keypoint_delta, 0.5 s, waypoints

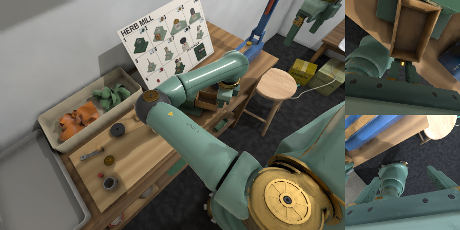R 411 396 529, 0 100 0, 88 0 48, 110. L 161 601 402, 0 100 -1, 32 1 95, 14. Base. Camera 641, -6 86 50, 100 7 0

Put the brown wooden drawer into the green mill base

R500500500 L495500503496500488504501515
